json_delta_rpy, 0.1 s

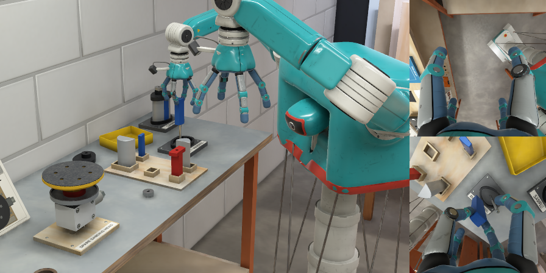R 340 -480 193, 0 0 -100, -69 -72 -1, 20, tips 0 -18 124, 47 0 123, 0 16 125, -47 0 123. L 417 276 419, 0 0 -100, 0 -100 0, 126, tips 0 73 123, 73 0 123, 0 -73 123, -73 0 123. Base. Camera 795 1379 801, -26 -90 -36, -96 28 1

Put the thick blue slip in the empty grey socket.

{"right": {"position": {"x": -8.1, "y": -9.8, "z": -12.6}, "grip": 0.04}, "left": {"position": {"x": -0.4, "y": -0.1, "z": 0.1}}}
